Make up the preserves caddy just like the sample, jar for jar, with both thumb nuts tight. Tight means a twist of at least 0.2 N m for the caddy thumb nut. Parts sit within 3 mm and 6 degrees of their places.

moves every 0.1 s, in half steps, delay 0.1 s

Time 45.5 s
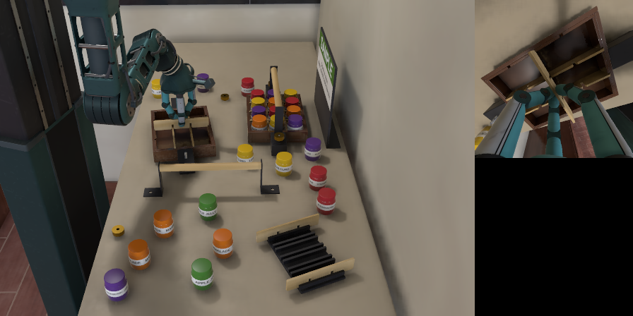C537 R458687546501600496425498434000t500495651i510506653m495503651e435631471

hold
hold
R500500500
hold
R500502500500500498500
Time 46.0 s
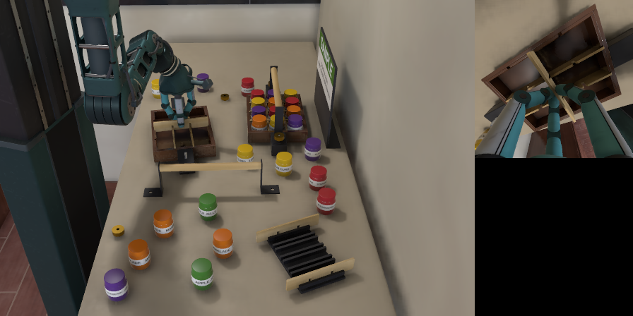C537 R458688546503600496423500436000t500495651i510506653m495503651e435631471

R500506500
R500508500502500498500
R500510500
R500512500
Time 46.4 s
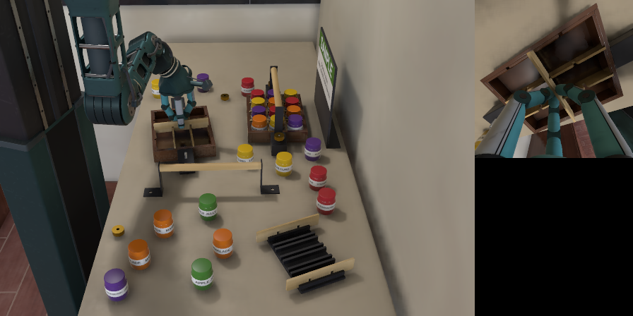C537 R458689546504600497424501436000t500495651i510506653m495503651e435631471

R500512500
R500510500
hold
hold
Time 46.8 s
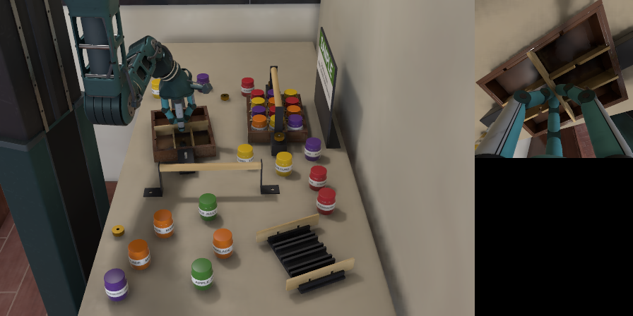C537 R458691546505600497424502436000t500495651i510506653m495503651e435631471

hold
R500498500t500522484i467481472m528484475
Rt500506494i484491488m511493490
R500496502t500490500i502501498m493504500
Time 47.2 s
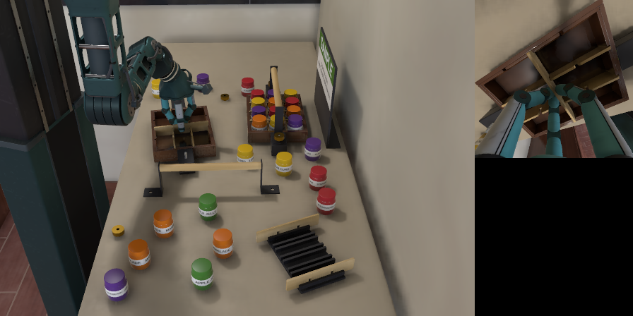C537 R458691546505600497423502436000t500495651i510506653m495503651e435631471

R500494500t500487502i507504500m489507502
R500492500i507504500m489506503
R500486500t500493502i507504501m490506503
R502478500500502500500i502501500m492505502
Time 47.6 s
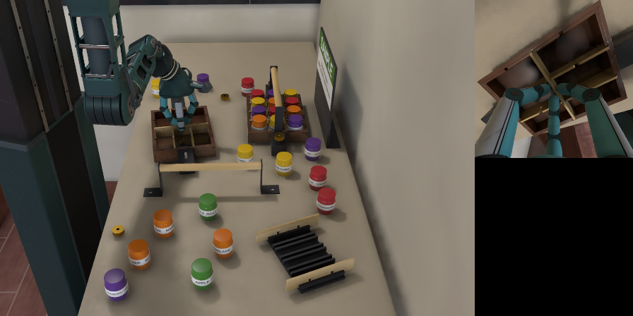C537 R458690546505600497423502436015t500483652i515509652m488507651e435631471

R504464498498504500500t500498500m495503501
R514452497500510500500m499500500
R545452492500530500500m502499500
R576460482500548502500
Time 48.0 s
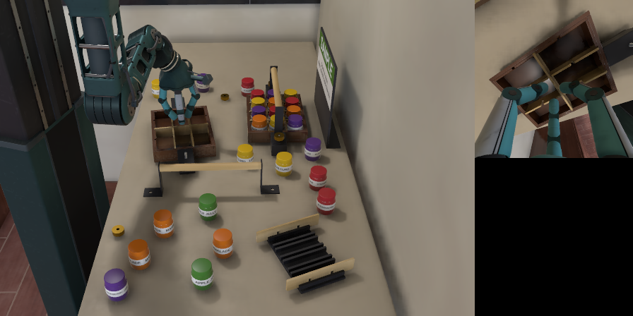C537 R459683546504600497421502439025t500480653i517510653m481511653e435631471

R597476470500556502500
R604488457500554500500
R603496447500546498500
R599500440500540498500
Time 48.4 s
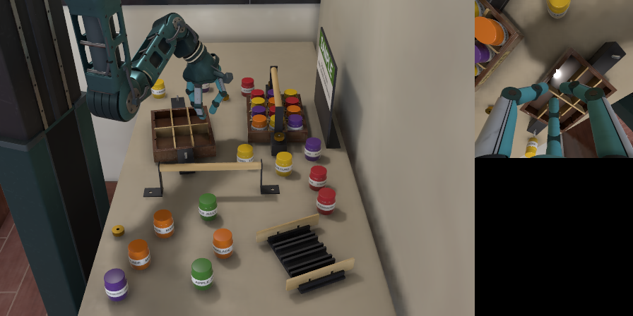C537 R478677540502600496404500472023t500480652i517510652m483510653e436631477

R596500434500534498500
R591498427498532500500
R585502423498532500500
R581504419500534498500
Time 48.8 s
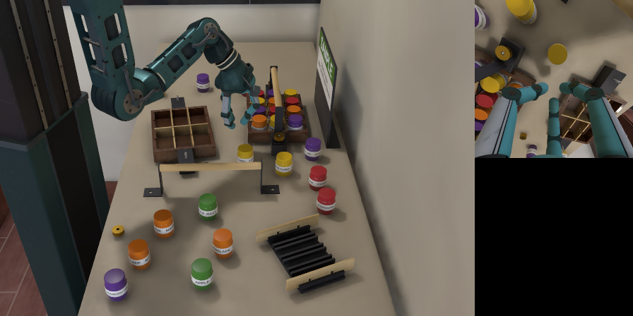C537 R498676527500600497400500498023t500480652i517510652m483510653e438631479

R576502414500538498500
R568500407500544498500
R559500401498550498500
R549500398498556498500
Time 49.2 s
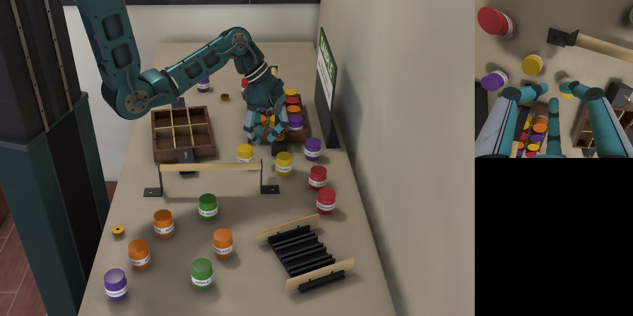C537 R514677509499600498403500526023t500480652i517510652m483510653e443630480

R538500403498560498500
R530500410500562498500
R523500418500564500500
R517500423498564500500
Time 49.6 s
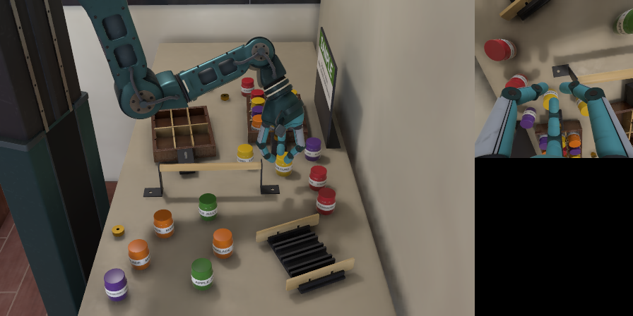C537 R523677488499600499423500564023t500480652i517510652m483510653e448630480

R512500429498564500500
R507498436498564500500
R507498442498562500500
R505502444498562498500
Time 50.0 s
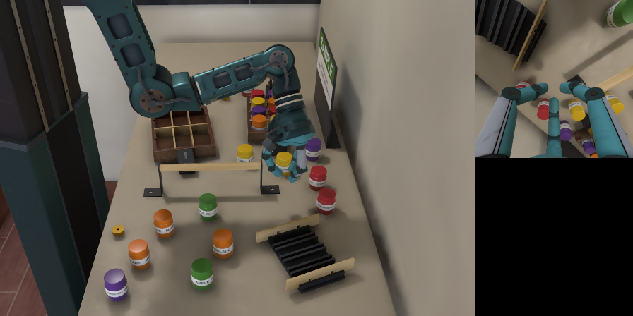C537 R526676473498600500461500592023t500480652i517510652m483510653e456628479

R503504446500562498500
R500504448500562500500
R498506452500562500500
R496508453498562500500
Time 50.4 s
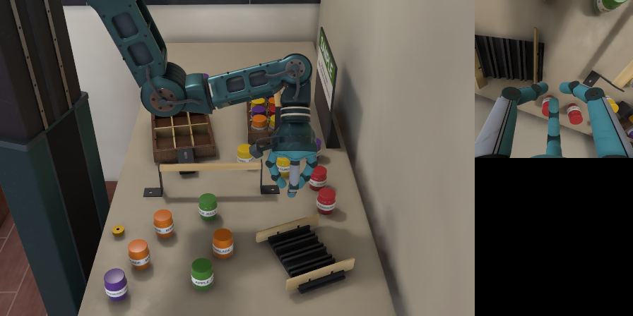C537 R527677461499600500507500600023t500480652i517510652m483510653e463626476

R495510459498560500500
R495512465500554500500
R494514473500542500500
R496514482500528500500
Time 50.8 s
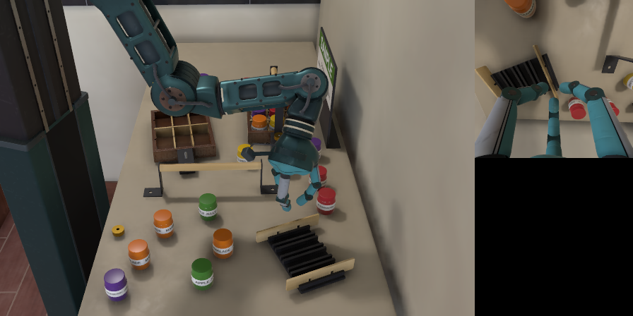C537 R526679453500600500549500587023t500480652i517510652m483510653e469624473

R497516490500514500500
R500516496
R500512500
R500506500
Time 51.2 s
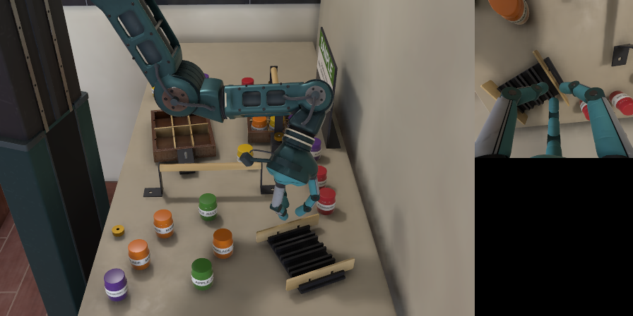C537 R525683450500600500560500580023t500480652i517510652m483510653e471623471

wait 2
R500500500
hold
R500502500
R502514496
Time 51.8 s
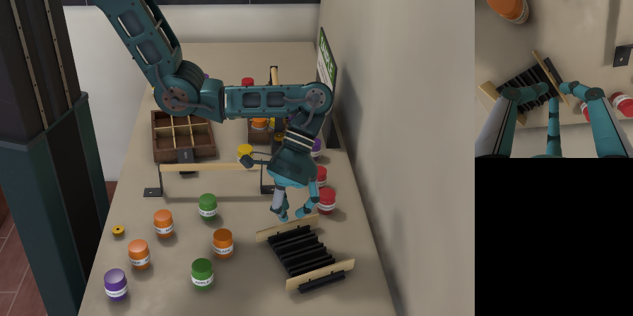C537 R525684450500600500560500580023t500480652i517510652m483510653e470623471

R503528494
R503534494
R500534496
R500528498
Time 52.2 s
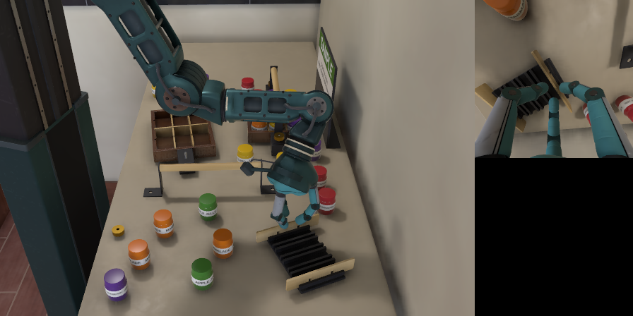C537 R526689449500600500560500580023t500480652i517510652m483510653e471623471

R500520500
hold
hold
hold
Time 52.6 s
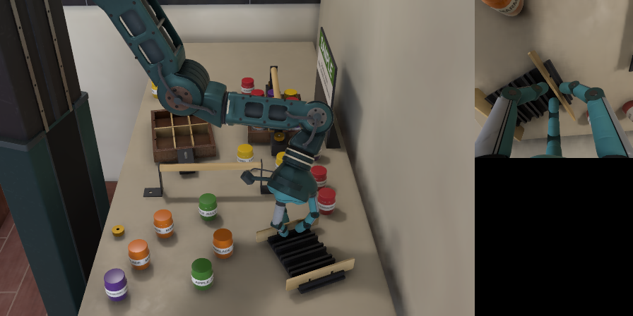C537 R526693449500600500560500580023t500480652i517510652m483510653e472622471

hold
Rt500505500i496497500m505497499
hold
Rt500505500i496497500m505497500
Rt500505500i495497500m504498500
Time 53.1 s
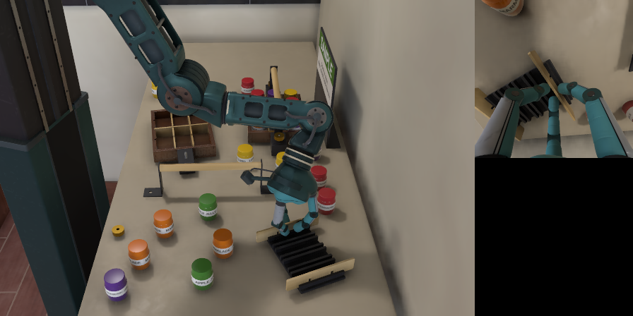C537 R526693449500600500560500580015t500484652i514508653m487508652e472622471

Rt500505500i495497500m504498500
Rt500505500i495497500m505497500
Rt500501500i499500500m505497500
Rt500499500i500500499m505497500
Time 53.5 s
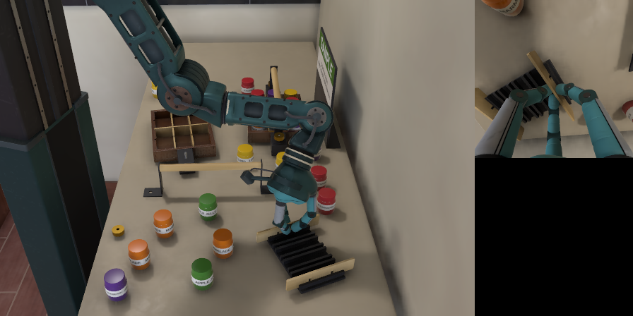C537 R526693449500600500560500580006t500489653i511506654m490506653e472622471

Rt500502499i496498498m502499499
Rt500514493i481489489m516491489
R502496500t500524485i468482476m528484476
R502490500t500529479i462478464m535480465
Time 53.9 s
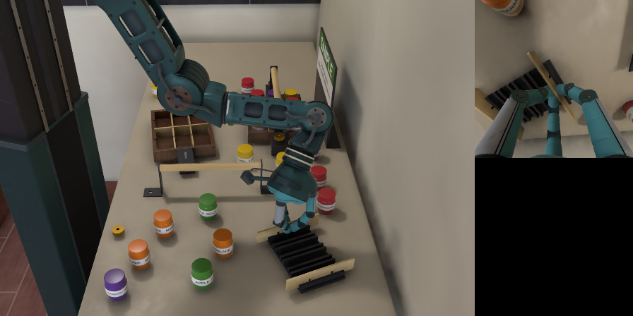C537 R526693449500600500560500580001t500493651i510506653m494504652e472622471

R502476502500498500500t500527481m533481467
R502460504500494500500t500526481i463478465
R505452514500482500500
R511456531500462500500
